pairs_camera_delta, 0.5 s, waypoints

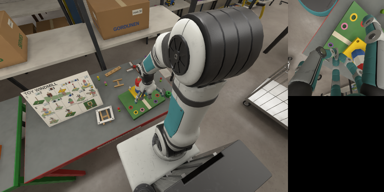R 27 -6 793, 6 51 86, -26 -82 50, 8, tips 0 -11 147, 90 -29 145, 7 10 146, -7 10 146, -89 -29 145. Base. Camera 888, 0 -55 -83

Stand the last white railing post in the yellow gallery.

position x=-90 y=+16 z=+67 rotation rx=+3.1 ry=+10.2 rz=+23.0 grip=-8 thumb thumb_x=+0 thumb_y=+8 thumb_z=-4 index index_x=+0 index_y=+0 index_z=+0 middle middle_x=-5 middle_y=-6 middle_z=-4 ring ring_x=+5 ring_y=-6 ring_z=-4 little little_x=+0 little_y=+0 little_z=+0 | base forward=+0 left=+0 turn_left=+0.0
